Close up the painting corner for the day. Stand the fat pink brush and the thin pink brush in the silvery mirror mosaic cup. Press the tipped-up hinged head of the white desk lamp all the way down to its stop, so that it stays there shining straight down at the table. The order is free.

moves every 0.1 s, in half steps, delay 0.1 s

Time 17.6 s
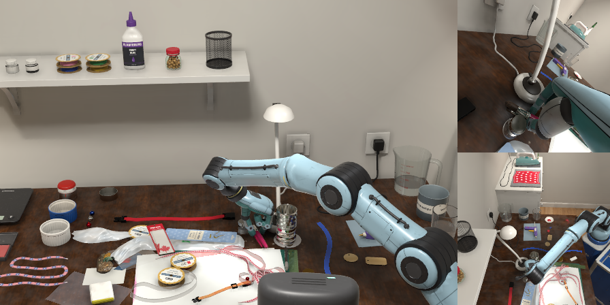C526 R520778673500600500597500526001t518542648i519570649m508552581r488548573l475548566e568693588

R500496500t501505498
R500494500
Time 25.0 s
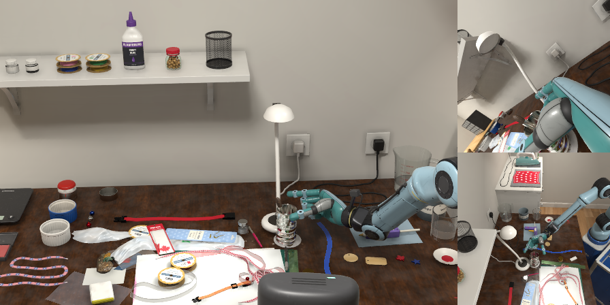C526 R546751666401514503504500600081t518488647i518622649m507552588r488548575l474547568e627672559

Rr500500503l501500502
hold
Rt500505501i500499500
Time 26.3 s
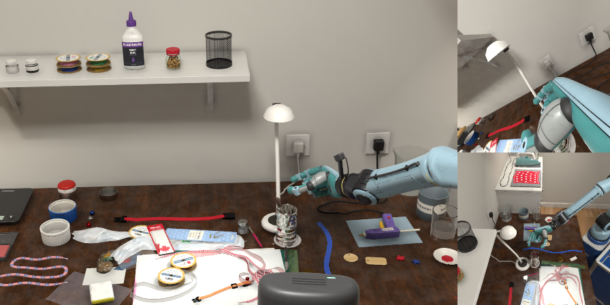C526 R545732663410540520526512596039t518519638i518599647m507552588r488548578l475547571e632657537

R465476485479528466500t501505493i501491484e493502481
R463480487479528464500t501507497i502491490e484500499
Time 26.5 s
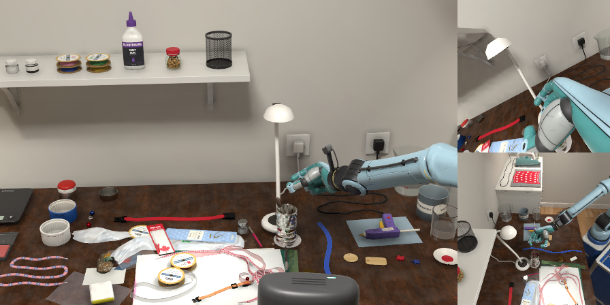C526 R542730662417550524535515592032t519522630i518592637m507552588r488548578l475547571e632657534

R463482491481526464500t501510498i502491495e471494514
R460484493481526466500t501509500i501490499
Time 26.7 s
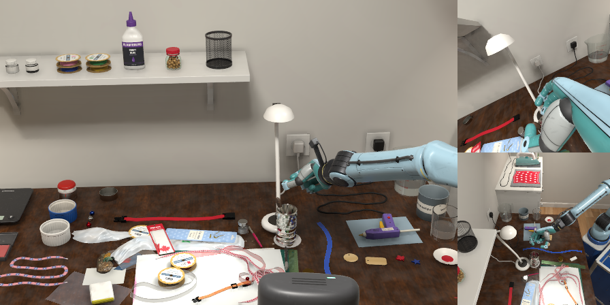C526 R539729661424559527544516588025t520526628i520586630m507552588r488548578l475547571e631657533

R458486495479526466500t500505500i501490500
R456490495479528466500t500503500i500495500
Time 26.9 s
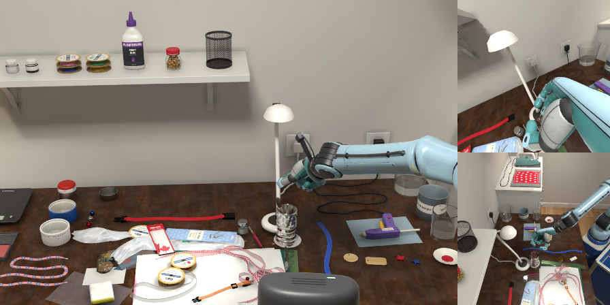C526 R537728661432568529553516583016t520532628i520580630m507552588r488548578l475547571e628656534

R454492496479528466500t501504500i501495500
R454496498479526466500t500498499i501497499l500500499
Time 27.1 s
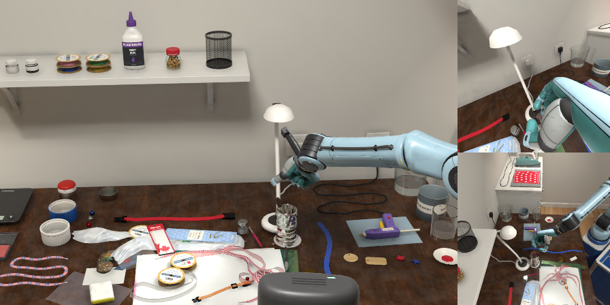C526 R534727660442576530561516578012t520534628i521576630m507551588r488548578l475547571e624656538

R452498500479526466500t500496500i500499500
R452500502481526466500t500499500i500499500
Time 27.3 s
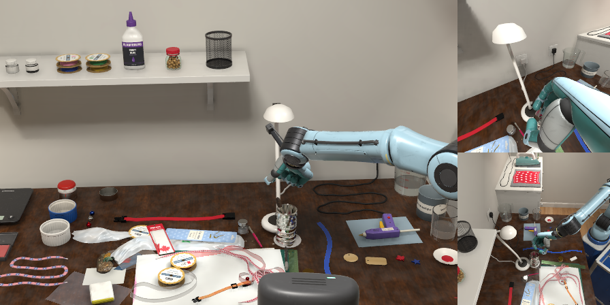C526 R530726660452583529568514572011t521534628i521574629m507551588r488548578l475547571e617656542

R452504502481526466500t500503500
R452506504481526466500t500505500
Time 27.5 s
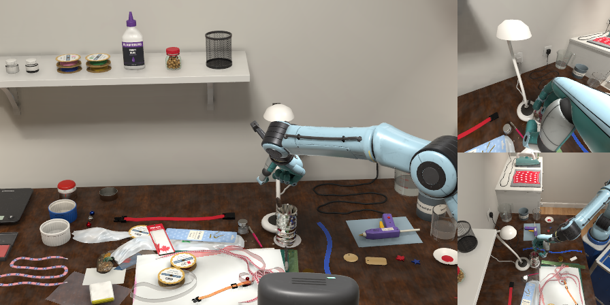C526 R527726660463588528575511565012t520533628i521574630m507551588r488548578l475547571e610657547

R451512506479528466500t500502499i500498499
R453518508479528466500t501508497i501491496m500500498r500500498l500500498
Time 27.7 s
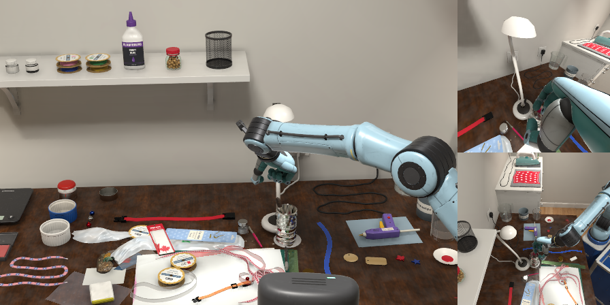C526 R524727660474593525581507559009t520536628i521574630m507551588r488548578l475547571e601660553

R457530511478528468500t500501500i500499500m500501500r500500501l500500501
R463540511478526468500t500501500i500499500r500500501l500500501
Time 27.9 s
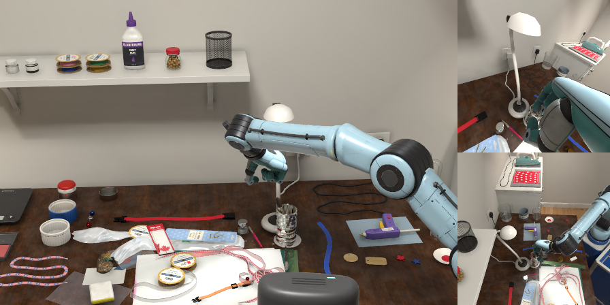C526 R520728660485597521586502551003t521539626i522569628m507551587r488548577l475547570e592664559

R471556514480526468500t500498502i499505502m500500501
R477570516480526468500
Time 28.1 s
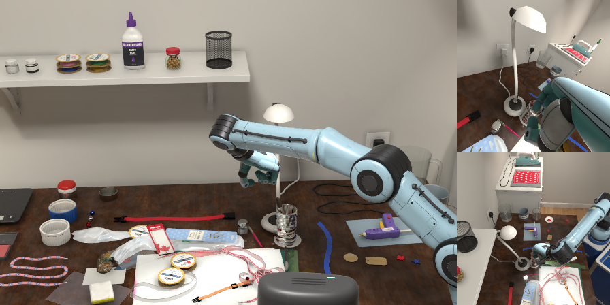C526 R518731660495599516590497544005t521538627i522571629m507552588r488548579l474547571e583671565

R487576517484522473500
R497574516488516479500
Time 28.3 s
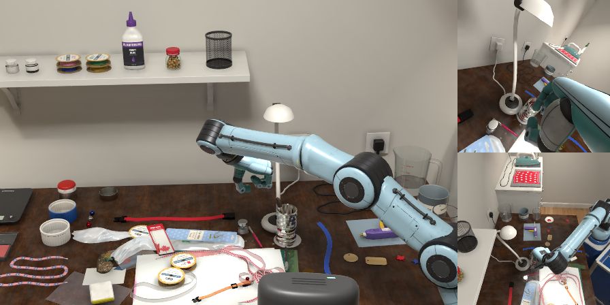C526 R516737661505599510592491538007t521538628i521573629m508552588r488548579l474547571e574678571

R503556512491510487500
hold
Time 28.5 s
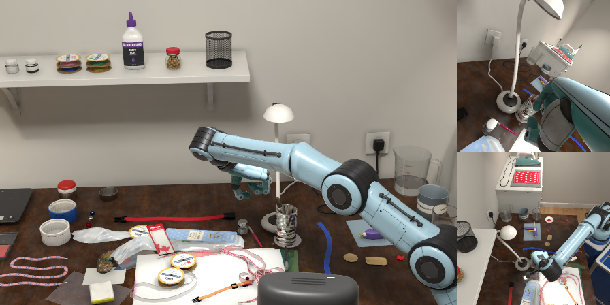C526 R516743662511599506593487534007t521538628i521574629m508552588r488548579l474547571e569685576

hold
hold
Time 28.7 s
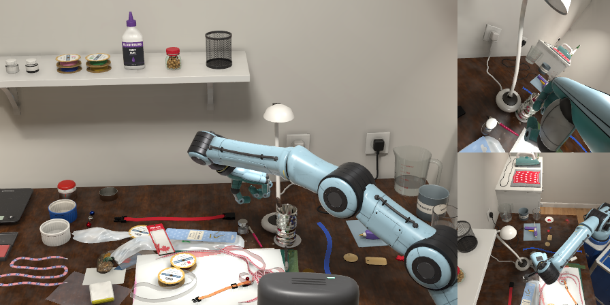C526 R517746663513599505594486533007t521538628i521574629m508552588r488548579l474547571e567688578

hold
R502514506
R501530514
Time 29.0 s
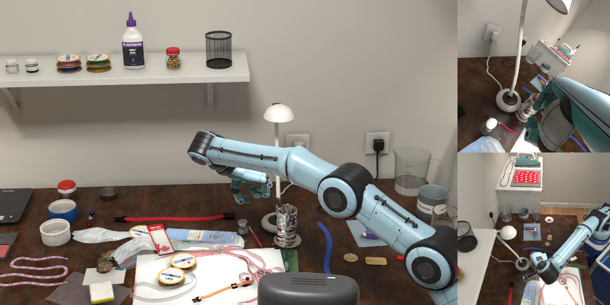C526 R517746663513599505594486533007t521538628i521574629m508552588r488548579l474547571e567688578

R500548522500502500500
R498560528
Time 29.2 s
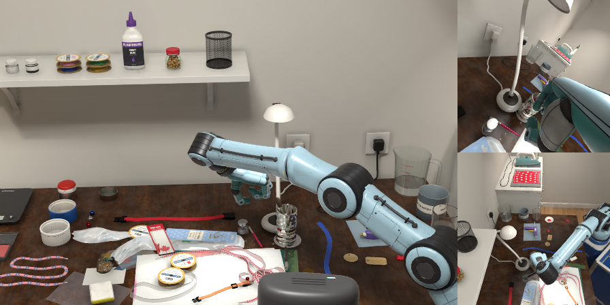C526 R517748664513599505594486533007t521538628i521574629m508552588r488548579l474547571e567689579

R498572530
R499580532502502500500
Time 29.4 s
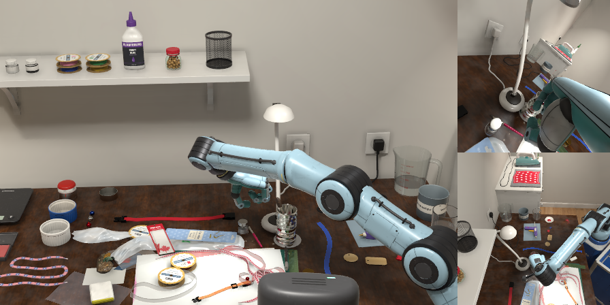C526 R517752666513599504594486532007t521538628i521574629m508552588r488548579l474547571e566692580

R502588528
R502590524500502500500
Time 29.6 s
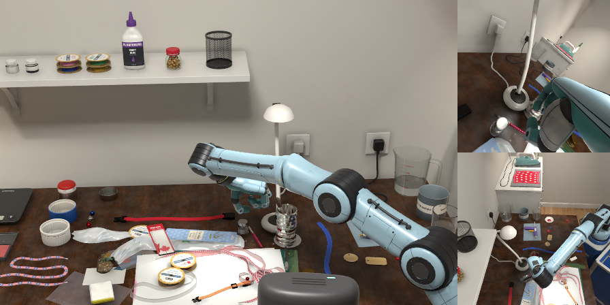C526 R517759669513599504594486531007t521538628i521574629m508552588r488548579l474547571e565695583

R505586516
R505580508
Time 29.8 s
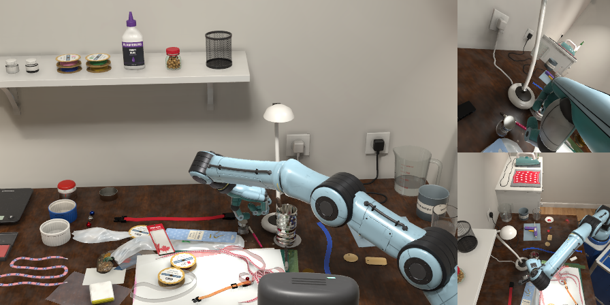C526 R517767671513599505594486531007t521538628i521574629m508552588r488548579l474547571e564699585

R504568502
R502558500
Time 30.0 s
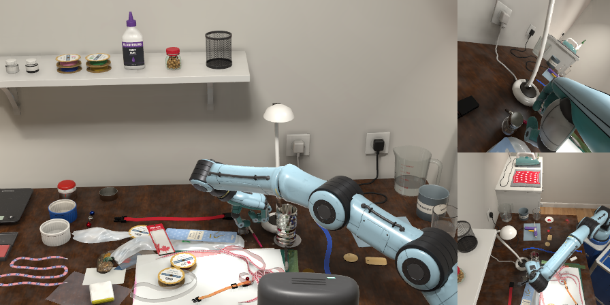C526 R517774672513599504594486531007t521538628i521574629m508552588r488548579l474547571e563702586

R502544500
R502530500
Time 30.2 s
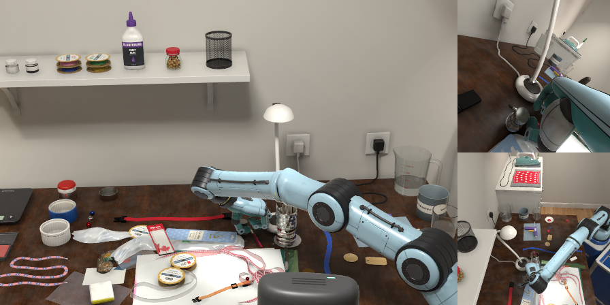C526 R517779672513599504594486530007t521538628i521574629m508552588r488548579l474547571e563704586

R502516500
R500506500
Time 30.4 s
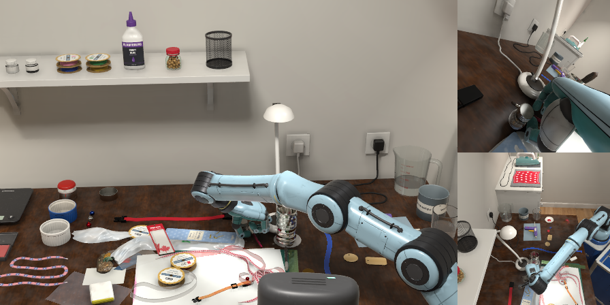C526 R517782672513599504594486531007t521538628i521574629m508552588r488548579l474547571e562705587

hold
hold
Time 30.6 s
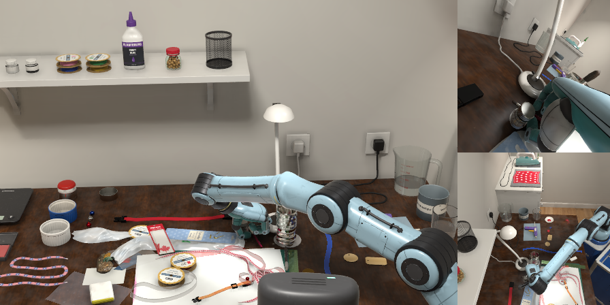C526 R517783672513599504594486531007t521538628i521574629m508552588r488548579l474547571e562705587

Rt500505500i500497500
Rt500506500i501495500
R500498500
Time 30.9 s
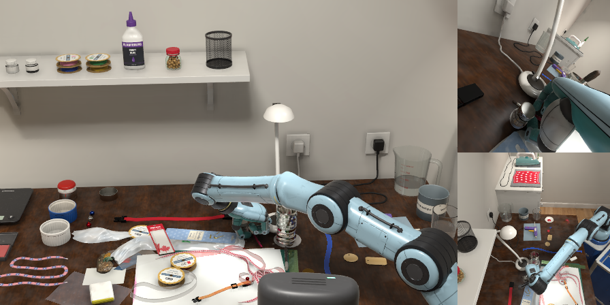C526 R517783672513599504594486531004t521540628i521572630m508552588r488548579l474547571e562705587

Rt500503500i501495500
Rt500502500i500495500
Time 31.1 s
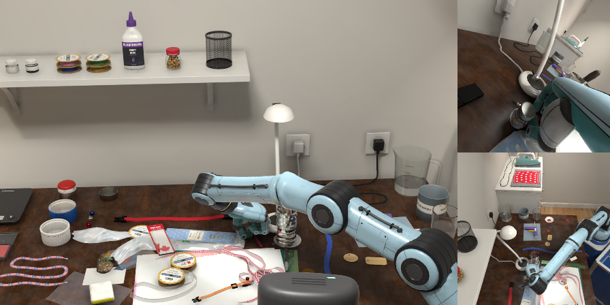C526 R517783672513599504594486531000t521544628i522569630m508551588r488548579l474547571e562705587

Rt500502500i500495500
R500498500t500503500i500495500
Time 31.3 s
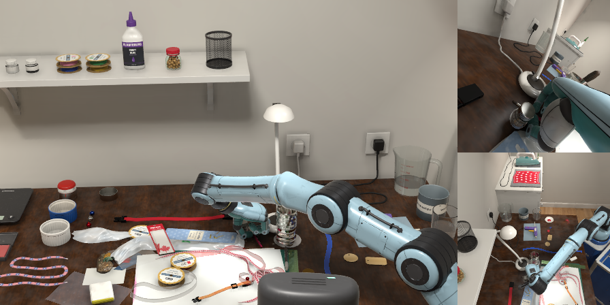C526 R517783672513599504594486531000t521545628i522566630m508551588r488548579l474547571e562705587

Rt500499500i500499500
Rt500502498i500497498m500500499r500500499l501500499
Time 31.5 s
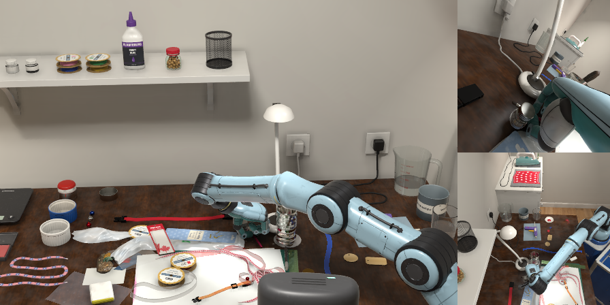C526 R517783672513599504594486531000t521545629i522565631m508551588r488548579l474547571e562705587

Rt500504497i501496497m500500496r500500496l501500497
R500498500
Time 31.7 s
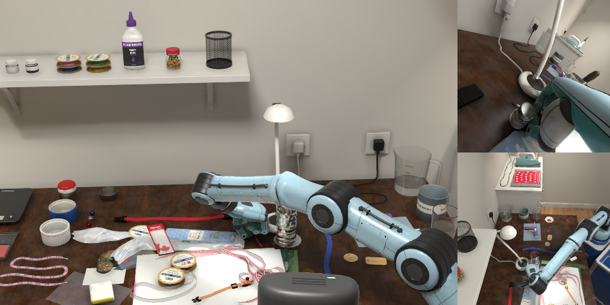C526 R517783672513599504594486531000t521545628i522565630m508551587r488548578l475547571e562705587

Rm500500496r500500496l501500497
Rt501504498m500500496r500500497l500500497
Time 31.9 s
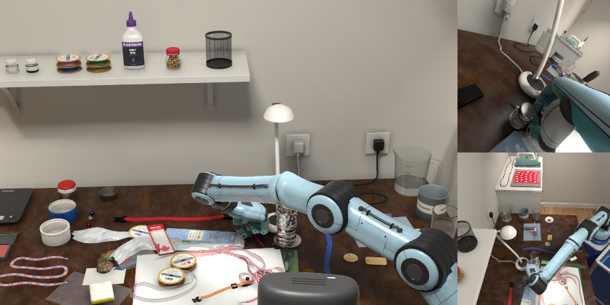C526 R517783672513599504594486531000t520545628i522565630m508552584r488548575l475547568e562705587

Rm500500496r500500497
Rm500500496r500500497l500500497
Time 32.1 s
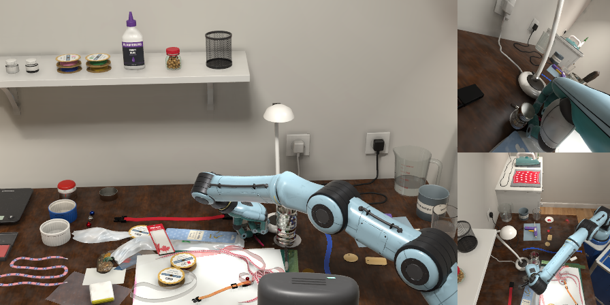C526 R517783672513599504594486531000t520545628i522565630m508552582r489548574l475547566e562705587

Rm500500497r500501497l501501497
R500496500t501505498i501495498m500501497r500501497
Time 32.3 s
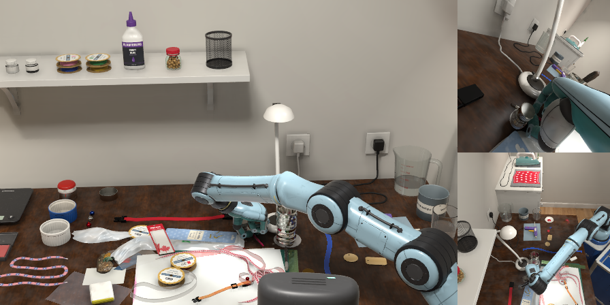C526 R517783672513599504594486531000t520545628i522565630m508552579r489548572l475547565e562705587

R498472498t501506497i501494497r499501497l500501498
R494442496502498502500m500501498l500501498
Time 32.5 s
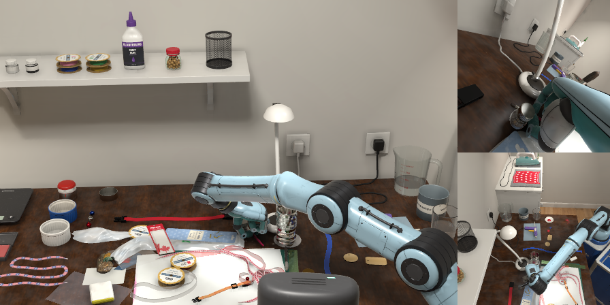C526 R517782672513599504594486531000t520545628i522565630m508552578r489548570l475548563e562705587

R492406493506494504500t501507497m500501498r499501498
R491382489507490511500m500501498l500501498
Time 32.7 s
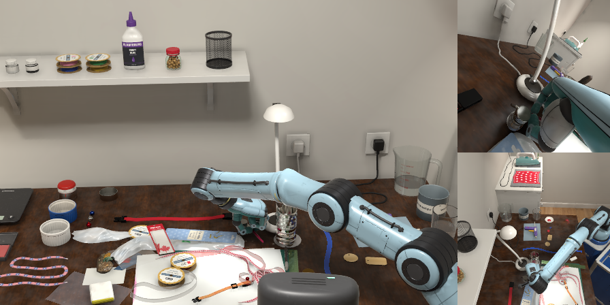C526 R517777672513599505594486531000t520545628i522565630m508553577r488549569l475548562e563703586

R493370487511484517500r500502499
R495368484516480525500r500502499
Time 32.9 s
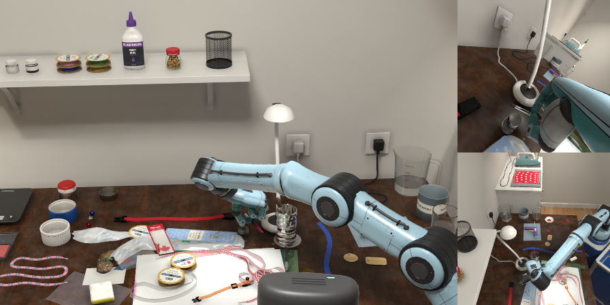C526 R516767671509599508593489534000t520545628i522565630m508553575r488549568l474549561e564698584

R501384484520476530500
R507400483522472532500
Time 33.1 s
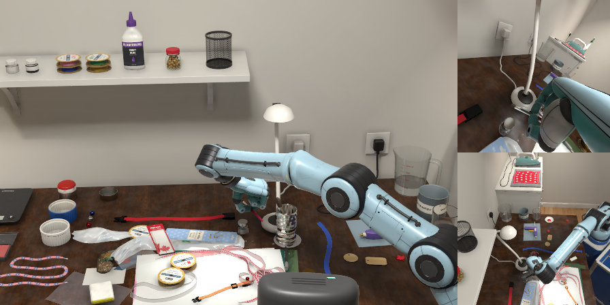C526 R515756670501599513592494539000t520545628i522565630m508554575r488550567l474549561e569689579

R513418485522470532500
R519430485521470534500
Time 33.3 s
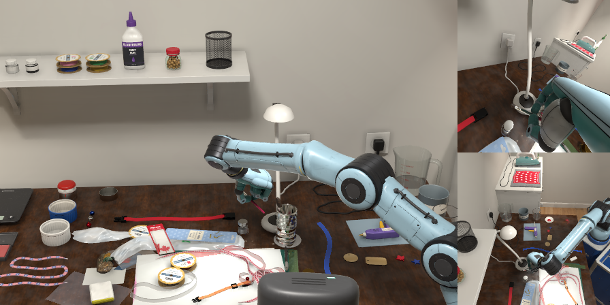C526 R515748669491598519589500546000t520545628i522565630m508554575r488551567l474549560e576680573

R525442488521472534500
R529450490521472534500
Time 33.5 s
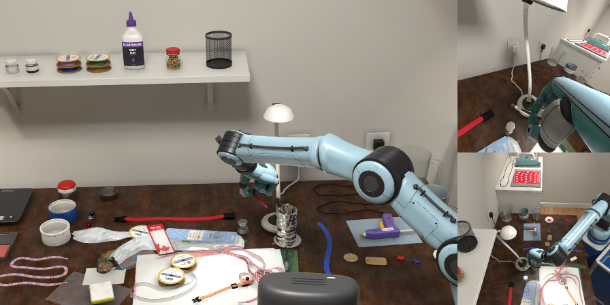C526 R516742668479595523584505554000t520545628i522565630m508554575r488551567l474549560e584672567

R531458490521472534500
R533462493521470534500
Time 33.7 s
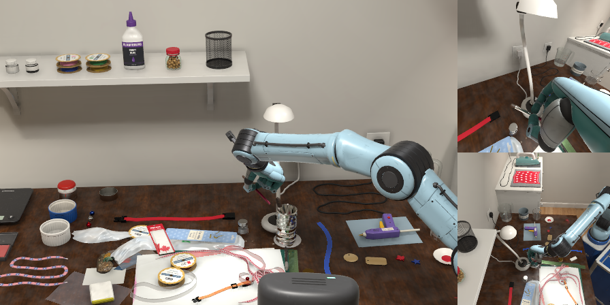C526 R518738668468591527578509561000t520545628i522565630m508554575r488551567l474549560e593666561

R535468493521470534500
R537472493521470534500
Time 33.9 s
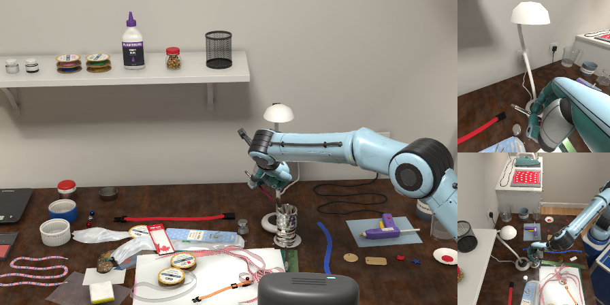C526 R520734667457585529572512569000t520545628i522565630m508554575r488551567l474549560e601662555

R539478495521472534500
R539480495521472534500
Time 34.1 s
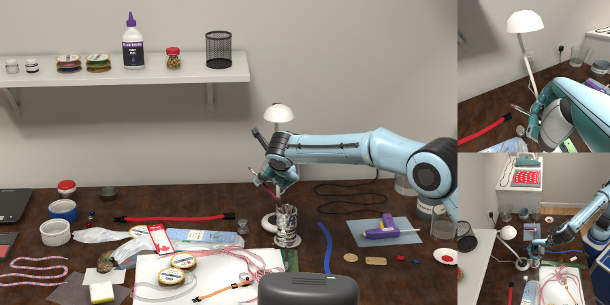C526 R522732667446579530564515576000t520545628i522565630m508554575r488551567l474549560e609660550

R538486497521470534500
R538490499521470536500
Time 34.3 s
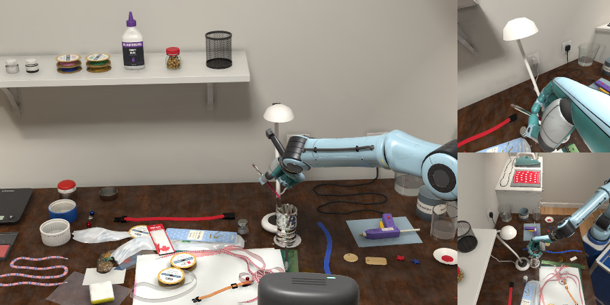C526 R525730667437571530556516581000t520545628i522565630m508554575r488551567l474549560e616658546

R538496501521470536500
R538500503521472534500
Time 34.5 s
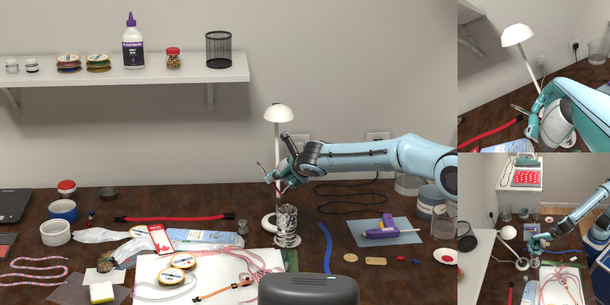C526 R528728666427562528547516587000t520545628i522565630m508554575r488551567l474549560e621658542

R536506505521472534500
R536508505521472534500
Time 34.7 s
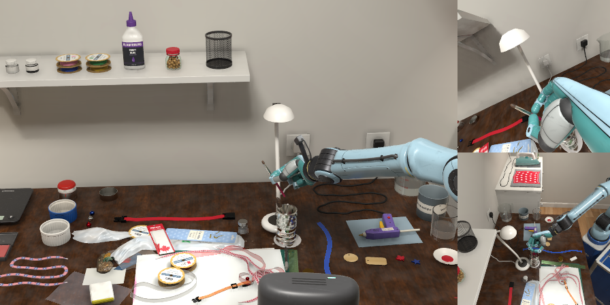C526 R530728666419553525538514592000t520545628i522565630m508554575r488551567l474549560e625659540

R536514507521470534500
R536514507521470534500
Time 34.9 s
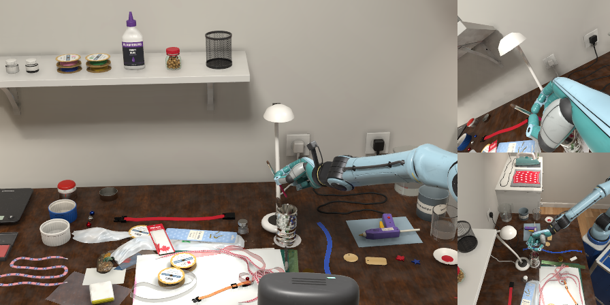C526 R533728667412544521528512595000t520545628i522565630m508554575r488551567l474549560e628661539

R535518509521472534500
R533520509519474534500
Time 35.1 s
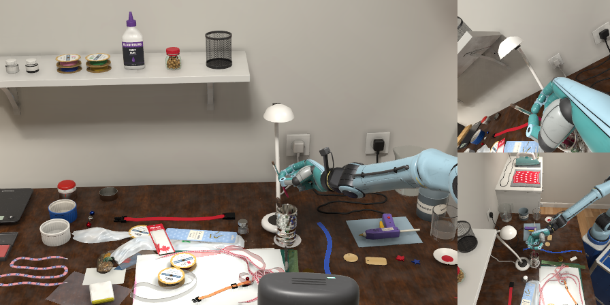C526 R535729667407534515519508598000t520545628i522565630m508554575r488551567l474549560e629663540

R529520508516478529500
R523518508512482523500
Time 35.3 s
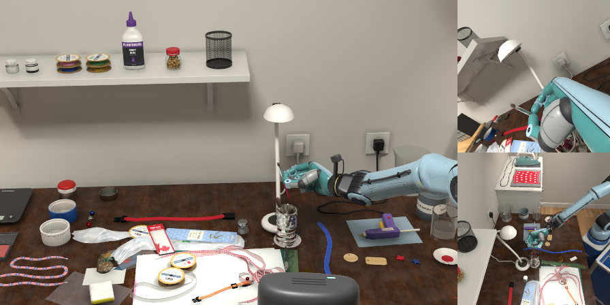C526 R538730667403524510511504599000t520545628i522565630m508554575r488551567l474549560e629666543

R514510505509488515500
hold
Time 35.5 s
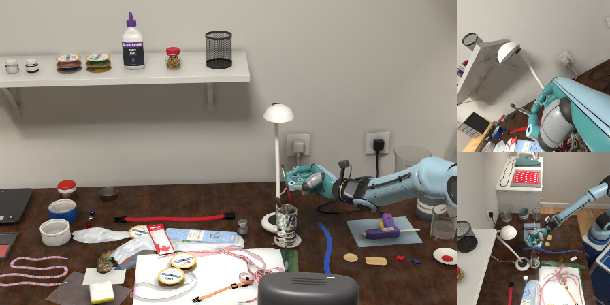C526 R540731667402518505506501600000t520545628i522565630m508554575r488551567l474549560e629668546

R502502500
hold
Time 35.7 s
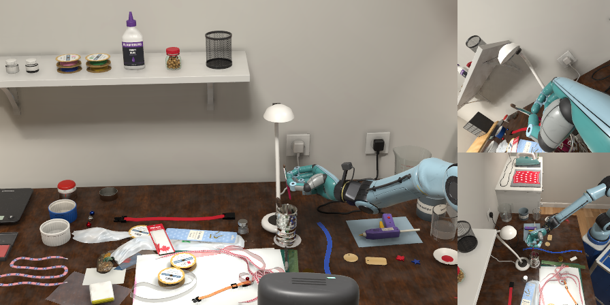C526 R540731668401516504504499600000t520545628i522565630m508554575r488551567l474549560e629670548

hold
hold
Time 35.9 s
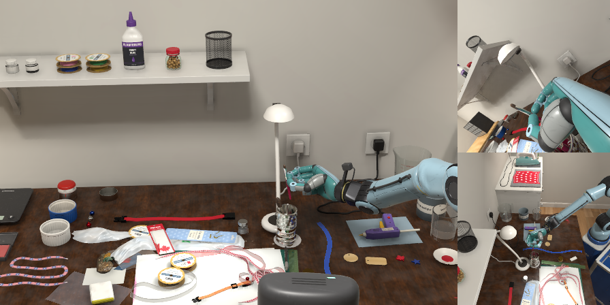C526 R540731668401516504504499600000t520545628i522565630m508554575r488551567l474549560e629670548

R500508500498500494500
R500516500497500486500
R500530498498500480500
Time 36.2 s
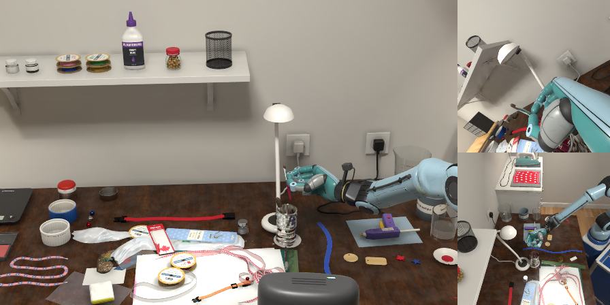C526 R540732668401517504504499600000t520545628i522565630m508554575r488551567l474549560e629670548

R500542498498500478500
R500556498499500484500
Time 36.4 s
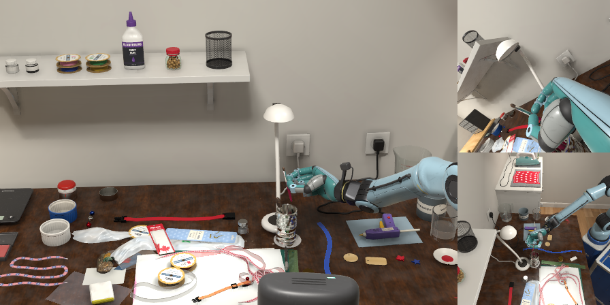C526 R540734667402522504504500600000t520545628i522565630m508554575r488551567l474549560e629669548

R498562500
R498562500500500496500
